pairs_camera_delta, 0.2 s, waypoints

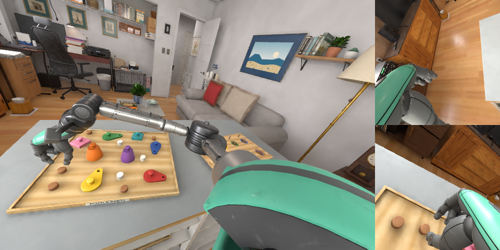R -399 111 386, -22 85 48, -97 -13 -20, 14, tips 15 26 124, 15 67 126, 6 43 74, -10 40 66, -21 39 60. L -389 -6 -99, -21 86 47, 79 43 -43, 96, tips 15 12 123, 21 -106 124, 4 -106 125, -13 -107 122, -28 -104 102. Base. Head -55 20. Camera 415, 21 -86 -47

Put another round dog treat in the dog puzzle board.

R: position x=-2 y=+19 z=+8 thumb thumb_x=+0 thumb_y=+0 thumb_z=+0 index index_x=+0 index_y=+0 index_z=+0 middle middle_x=+0 middle_y=+0 middle_z=+0 ring ring_x=+0 ring_y=+0 ring_z=+0 little little_x=+0 little_y=+0 little_z=+0 | L: position x=+0 y=+0 z=+0 | base forward=+0 left=+0 turn_left=+0.0
